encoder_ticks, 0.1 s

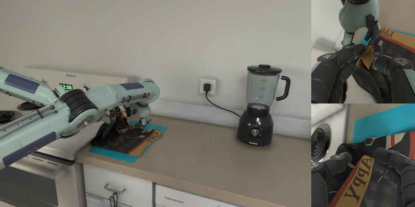R joints 21 62 17 35 -13 68 58, 895 -330 97, 51 49 -71, 0 -82 -57, 45, tips 0 -35 177, 15 33 179, -15 33 178. L joints -26 70 41 72 76 -70 -27, 742 -311 182, 87 -22 -43, -48 -53 -70, 0, tips 0 10 176, 15 -4 177, -15 -6 178. Torso joints 485. Camera -139 -862 569, 88 35 -32, 38 -93 1
2284,2754,2244,2442,1903,2822,2703,45,0,-35,177,15,33,179,-15,33,178,1756,2850,2511,2872,2913,1253,1737,0,0,10,176,15,-4,177,-15,-6,178,485

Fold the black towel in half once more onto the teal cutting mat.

2317,2773,2266,2417,1918,2888,2654,51,0,-36,177,15,35,179,-15,35,178,1755,2847,2512,2870,2917,1254,1732,0,0,-13,164,15,10,169,-15,14,168,485
